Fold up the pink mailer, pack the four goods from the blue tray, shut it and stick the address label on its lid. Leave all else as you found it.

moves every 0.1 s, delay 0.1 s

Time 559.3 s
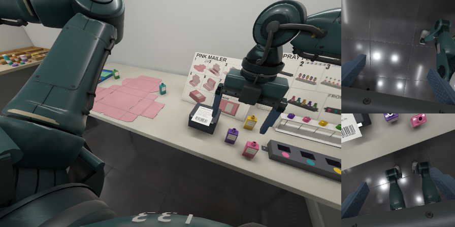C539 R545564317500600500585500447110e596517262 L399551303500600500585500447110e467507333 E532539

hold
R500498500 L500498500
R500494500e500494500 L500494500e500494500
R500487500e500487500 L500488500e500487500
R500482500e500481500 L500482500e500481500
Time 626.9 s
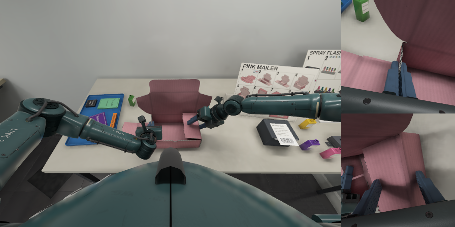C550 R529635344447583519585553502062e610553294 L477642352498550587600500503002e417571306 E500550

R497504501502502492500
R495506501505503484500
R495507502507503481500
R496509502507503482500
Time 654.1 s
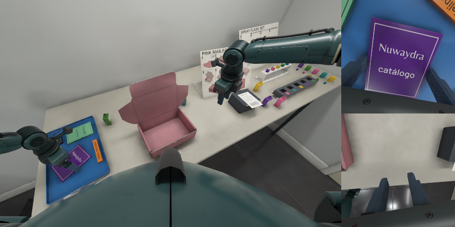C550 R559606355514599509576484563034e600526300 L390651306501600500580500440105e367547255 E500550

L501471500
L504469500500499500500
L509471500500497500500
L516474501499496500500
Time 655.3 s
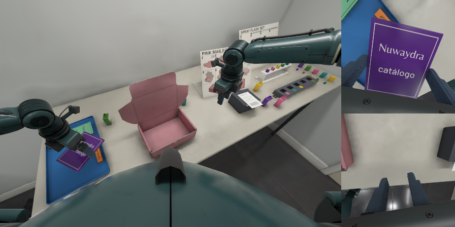C550 R559606355514599509576484563034e600526300 L418624307500600500593500462104e367544255 E500550

L548501506500488500500
L546503508499488500500
L545503511500487499500
L543502514500487499500e527503543
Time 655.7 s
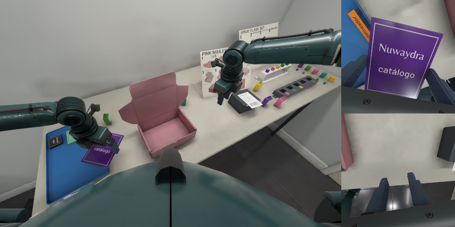C550 R559606355514599509576484563034e600526300 L438625310500600500598500480104e374545275 E500550

L544502518500487500500
L545502522500486500500
L549503525500485500500
L552503527501484499500
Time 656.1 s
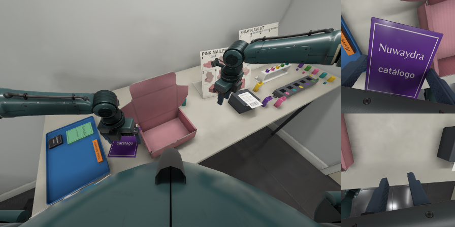C550 R559606355514599509576484563034e600526300 L458626318500600499600500501104e388548293 E500550

L553504529501484499500e550508534
L552505529500484500500
L553504529501484500500
L551503528501484499500
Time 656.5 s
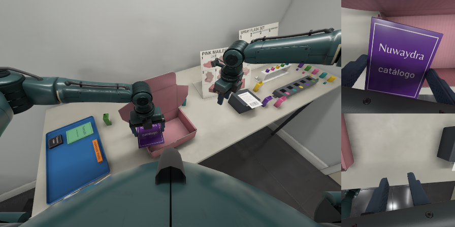C550 R559606355514599509576484563034e600526300 L481628330499600499597501525104e409552308 E500550

L546502525501486499500
L539503522501489500500e542504509
L527502516501492500500
L516501511501494500500
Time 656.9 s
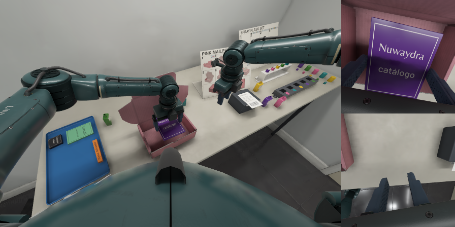C550 R559606355514599509576484563034e600526300 L499629339500600500591500542104e431555314 E500550

L507500506
L502500502
hold
hold
L497510503
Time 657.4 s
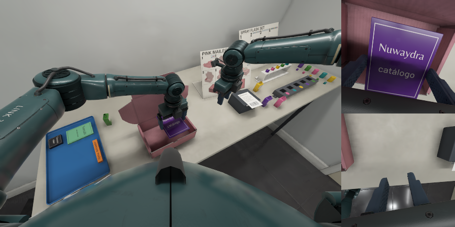C550 R559606355514599509576484563034e600526300 L503629342500600500588500547104e436556315 E500550

L496521506
L498528505499499499500
L500530503
L499530502
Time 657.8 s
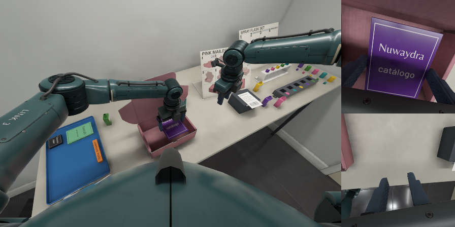C550 R559606355514599509576484563034e600526300 L502635344500600500588500547104e437560314 E500550

L499528501e507512497
L500522500
L500516500
L499513500
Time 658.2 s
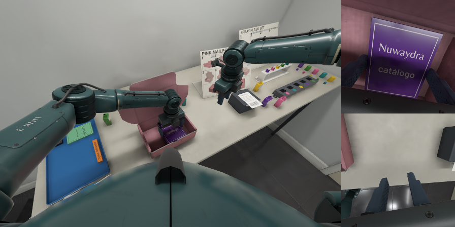C550 R559606355514599509576484563034e600526300 L502648344501600499588500547104e440566312 E500550

L500510500
L500505500
hold
L500501500
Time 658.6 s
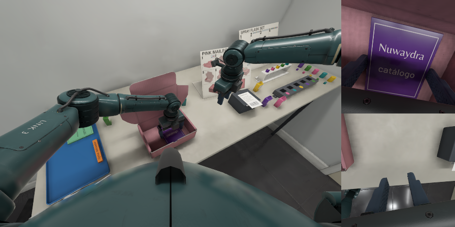C550 R559606355514599509576484563034e600526300 L502653344501600500588500547104e441568311 E500550

hold
L500501500500500500514
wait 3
L500499500
L499488500
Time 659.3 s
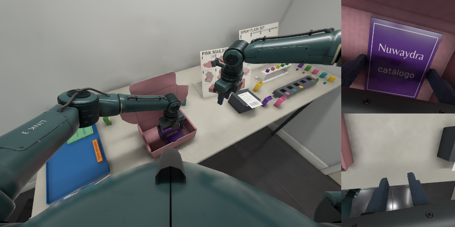C550 R559606355514599509576484563034e600526300 L502653344500600500588500547110e441568311 E500550

L499474500
L499464500
L499459499e489476506
L498459495e487475505
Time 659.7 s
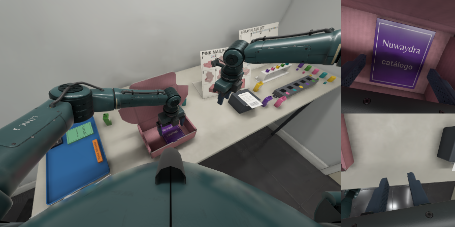C550 R559606355514599509576484563034e600526300 L502643344501600500588500547110e438564313 E500550

L496463492500501500500e488479504
L493472489500503500500
L487481488500505500500
L478489485500509500500
